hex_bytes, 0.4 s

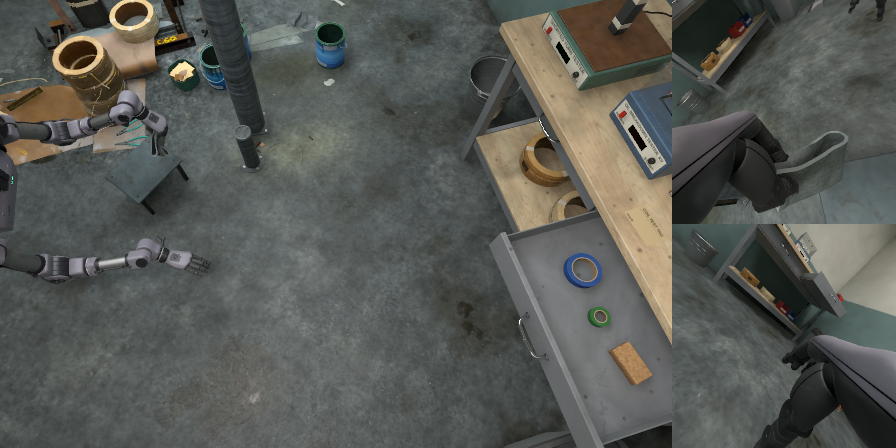R -606 1901 579, 38 91 -15, 91 -39 -10, 96, tips 15 -12 123, 26 105 124, 5 106 125, -16 106 122, -40 102 103. L -806 1775 1154, -18 98 6, -94 -19 28, 2, tips 14 -25 123, 20 -42 122, 5 -43 123, -11 -47 122, -28 -48 110. Base. Camera 2186, 0 93 38, 100 0 0

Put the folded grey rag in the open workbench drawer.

80080080080080080000080080080080080080080080080080080080080080080053090F49480785C4DCFFF800800800800800800800800800800800800800800800800800800
